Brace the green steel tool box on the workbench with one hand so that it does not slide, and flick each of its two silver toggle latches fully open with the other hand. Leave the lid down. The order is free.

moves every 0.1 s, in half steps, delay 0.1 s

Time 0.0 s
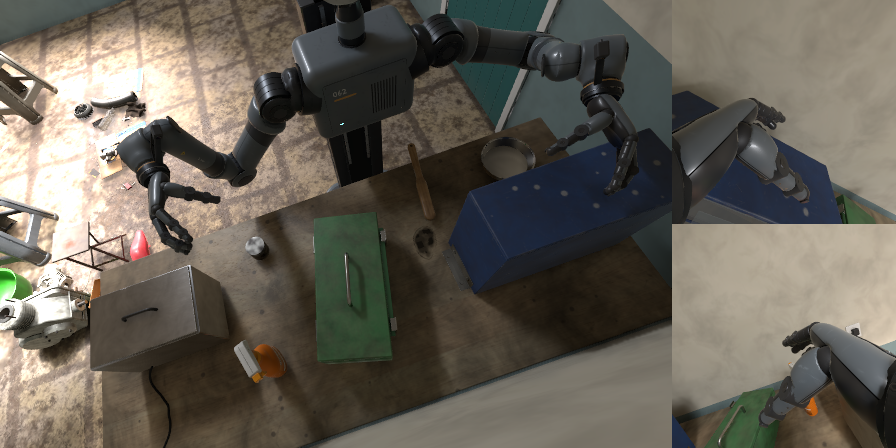C565 R407652324584543467480468407096t517487622i529606624m506607625r482607621e389721400 L591650339434536434429500571096t517513622i529394624m506393625r482393621e608692460

hold
Rt507504501i500503499m500501500
Rt537526501i501512494m500509498r500504499
Rt558556488i503527483m500525493r499513495
Rt550581468i504531476m500533487r497527485
Rt511588454i503524481m500530484r497530480
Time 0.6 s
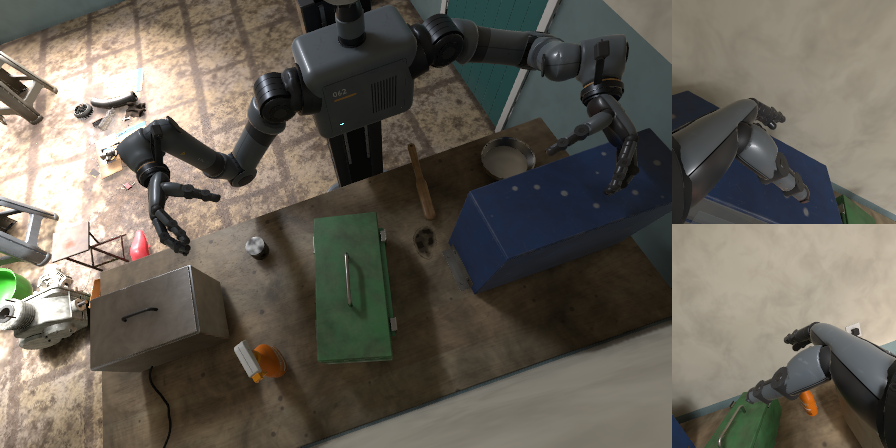C565 R407651324584543467480468407084t567524618i531622615m506625621r481616618e389720400 L591650339434536434429500571096t517513622i529394624m506393625r482393621e608692460

Rt483564463m500521484
Rr499510491 L500500500
Ri500501499m500506494r499505495
Rt493504498i500501499
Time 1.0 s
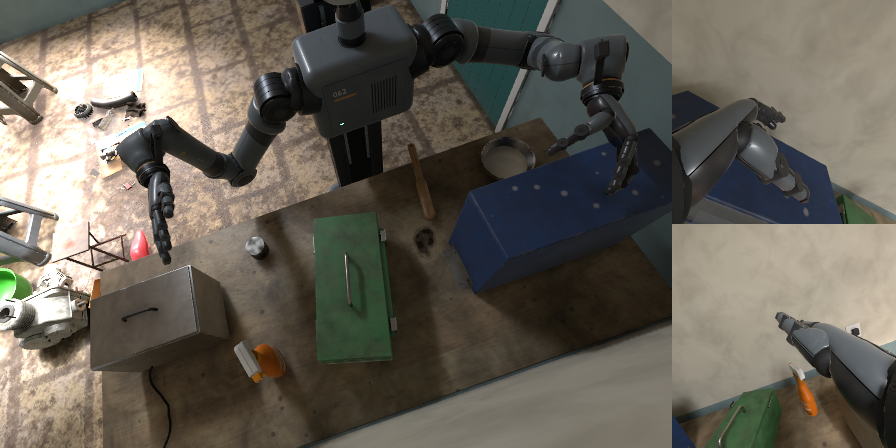C565 R407651324584543467480468407029t562601575i533640600m506652603r478642599e389721400 L591650339434536434429500571096t517513622i529394624m506393625r482393621e608692460

Rt497502499 Lt507496501i500497499m500499500
Lt537474501i501488494m500491498r500496499
Ri500501499 Lt558444488i503473483m500475493r499487495
Lt550419468i504469476m500467487r497473485
